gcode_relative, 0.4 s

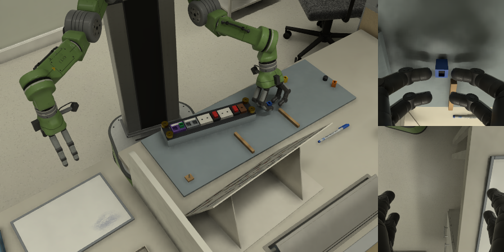R 407 -428 92, 0 0 -100, 97 25 0, 126, tips 18 -74 147, 18 74 147, -18 74 147, -18 -74 147. L 466 303 28, 34 6 -94, -17 99 0, 23, tips 19 20 131, 18 -19 130, -18 -19 131, -18 20 131. Base. Camera 1370 -361 1129, -63 24 -74, 37 93 -2

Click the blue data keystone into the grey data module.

T2 G91 G1 X0.0 Y0.0 Z0.0 A0.0 B0.0 C0.0 S13.1
T2 M100 (thumb) 0.0 -5.4 0.5
T2 M100 (index) 0.0 5.7 0.0
T2 M100 (middle) 0.0 4.5 0.1
T2 M100 (ring) 0.0 -4.5 0.1
